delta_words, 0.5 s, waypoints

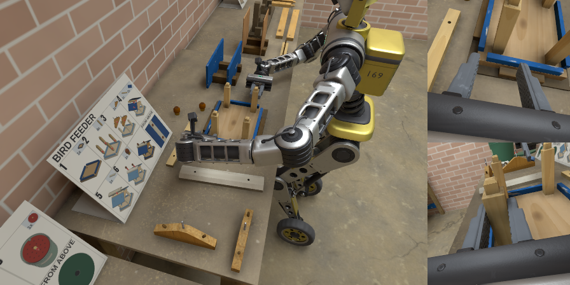R 170 682 927, -28 0 -96, -96 0 28, 23. L -28 680 687, 24 53 82, 96 0 -28, 48. Base. Camera 794, 0 72 69, 100 0 0

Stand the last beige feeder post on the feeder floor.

R down 3 tipaway 0 open 25 B500500500
